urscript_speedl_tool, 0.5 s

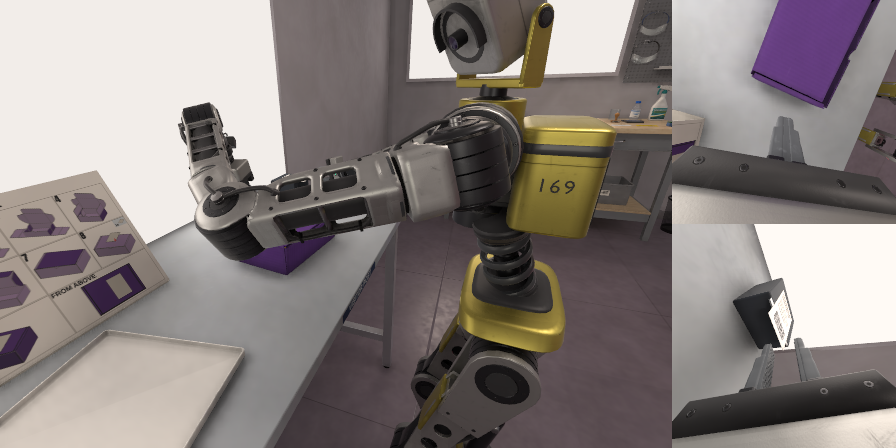R -83 342 1272, -80 24 55, -19 -97 14, 29. L -230 267 696, 12 97 21, 95 -5 -30, 0. Base. Camera 438, -1 40 92, 100 3 0

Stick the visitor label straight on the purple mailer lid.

speedl(in_tool([0.015, -0.010, 0.072, -0.15, 0.23, -0.04]), a=5) # right
rq_move(194) # right
speedl(in_tool([0.000, 0.000, 0.000, 0.00, 0.00, 0.00]), a=5) # left
rq_move(255) # left
set_base([0.000, 0.000, 0.000])
